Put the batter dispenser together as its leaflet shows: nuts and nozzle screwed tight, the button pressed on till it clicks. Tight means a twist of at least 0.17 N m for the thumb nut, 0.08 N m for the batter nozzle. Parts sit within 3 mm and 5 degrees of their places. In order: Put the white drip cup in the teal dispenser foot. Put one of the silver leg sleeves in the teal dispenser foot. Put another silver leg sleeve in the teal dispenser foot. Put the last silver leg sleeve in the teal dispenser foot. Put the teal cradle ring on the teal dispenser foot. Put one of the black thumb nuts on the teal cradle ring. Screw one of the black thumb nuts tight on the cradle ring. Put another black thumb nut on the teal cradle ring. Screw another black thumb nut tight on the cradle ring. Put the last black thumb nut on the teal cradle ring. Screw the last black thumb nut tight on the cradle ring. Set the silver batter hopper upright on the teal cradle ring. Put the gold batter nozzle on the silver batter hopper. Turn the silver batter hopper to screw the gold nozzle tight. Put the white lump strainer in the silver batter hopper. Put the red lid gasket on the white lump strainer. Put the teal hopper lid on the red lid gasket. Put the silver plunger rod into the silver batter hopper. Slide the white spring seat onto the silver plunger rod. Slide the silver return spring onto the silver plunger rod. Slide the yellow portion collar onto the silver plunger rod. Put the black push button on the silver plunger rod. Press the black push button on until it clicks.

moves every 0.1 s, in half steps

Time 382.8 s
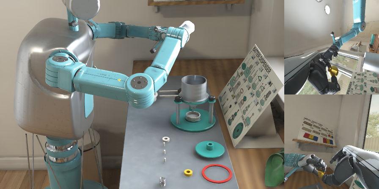C527 R534636651492567574567449553028t515516624i516575625m506543574e488647545 L537647661571532437516580558015t516475607i517434607m506455563e458659756

R500500500m500500501 Lm500500502
Lm500500503
hold
R498498501
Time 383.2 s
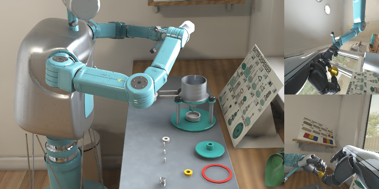C527 R533636651492567574567449553030t515516624i515578625m506543574e488647545 L537647661571532437516580558016t516476607i517435607m506456566e458659756

L502498499
hold
hold
hold
R501512511
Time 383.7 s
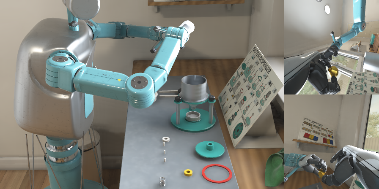C527 R533636652492567574567449553030t515516624i515578625m506544574e488647545 L537647661571532437516580558016t516476607i517435607m506455566e458659756

R504526520499498498500
R505532527498498496500
R502530526
R500526522499500498500
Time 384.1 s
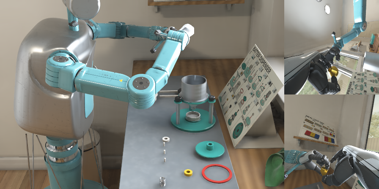C527 R534642656492567573566448554030t515516624i515578625m506544574e489649549 L537647661571532437516580558016t516476607i517435607m506455566e458659756

R501522520499500498500
R502520517
R501518515
R500512509
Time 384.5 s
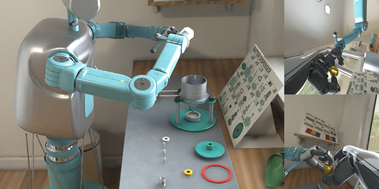C527 R534646660493568573566448555030t515516624i515578625m506544574e490651552 L537647661571532437516580558016t516476607i517435607m506455566e458659756

hold
hold
Rt500503500i500498500
Rt500509500i500492500
Rt500512500i500488500
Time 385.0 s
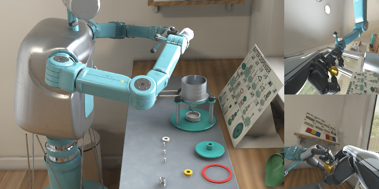C527 R534647661493568573566448555023t515521624i515574625m506544574e490652552 L537647661571532437516580558016t516476607i517435607m506455566e458659756

Rt500511500i500489500
Rt500510500i500495500
Rt500500499i500498499 L500500500
R500500500t501503498i501494498m500500498
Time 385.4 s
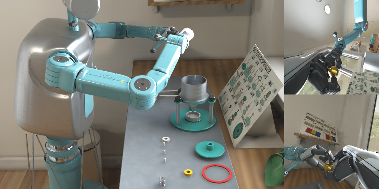C527 R534647661493568573566448555015t515526625i515570625m506544574e490652552 L537647661571532437516580558016t516476607i517435607m506455566e458659756

Rt501506497i502490497m500500497
Rt501508498i501490498m500500497 L500500500
Rm500500497
Rm500500497
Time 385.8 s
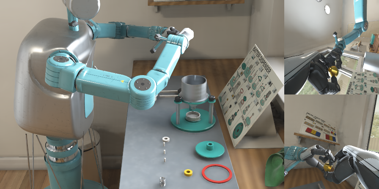C527 R534647661493568573566448555014t515526624i515568625m506544570e490652552 L537647661571532437516580558016t516476607i517435607m506455566e458659756

Rm500500497
Rm500500497
Rm500500497 Li500502499
Li500501500
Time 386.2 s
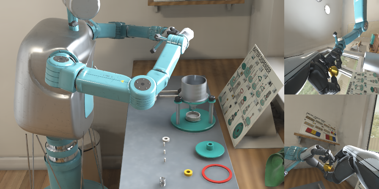C527 R534647661493568573566448555015t515526624i515568625m506544566e490652552 L537647661571532437516580558016t516476607i517435607m506455566e458659756

Rm500500497 Lt500501500i500499500
Lt500502500
Lt500503500i500498500
Rm500501498 Lt500503500i500497500
